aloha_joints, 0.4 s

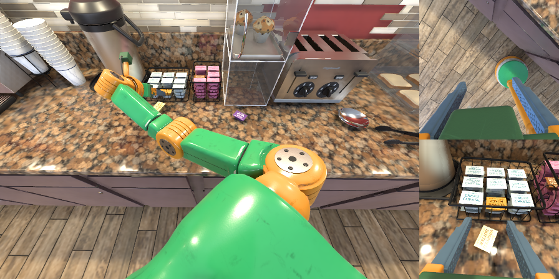R joints 69 -16 4 42 130 83 52, 583 -213 79, 49 -56 -67, -75 -67 1, 60. L joints 134 54 -106 88 115 -111 36, 346 253 181, 0 0 -100, 0 -100 0, 80. Torso joints 785. Camera 105 -48 432, 40 -39 -83, -70 -72 0
[2.335, 0.934, -1.843, 1.542, 2.014, -1.931, 0.628, 1.00, 1.213, -0.277, 0.078, 0.730, 2.270, 1.448, 0.913, 0.75, 0.785]

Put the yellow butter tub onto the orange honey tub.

[2.335, 0.933, -1.843, 1.541, 2.013, -1.931, 0.627, 1.00, 1.146, -0.268, 0.081, 0.667, 2.250, 1.348, 0.997, 0.75, 0.785]
